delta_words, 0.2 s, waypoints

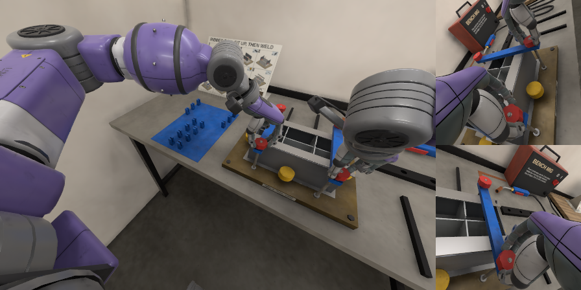R 284 290 202, 0 100 2, 94 0 35, 31, tips 12 26 124, 25 69 125, 7 74 125, -11 43 56. L 121 290 299, 0 100 0, -99 0 -11, 30, tips 23 -24 124, 26 -69 126, 5 -68 125, -10 -43 56. Base. Camera 435, 0 71 70, 100 0 0

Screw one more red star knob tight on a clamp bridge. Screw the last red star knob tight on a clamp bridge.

R right 0 tipaway 0 open 8t501494500i500506500m500505500r500499501 L right 0 tipaway 0 open 7t498505500i500494500m500495500r500501502 B500500500
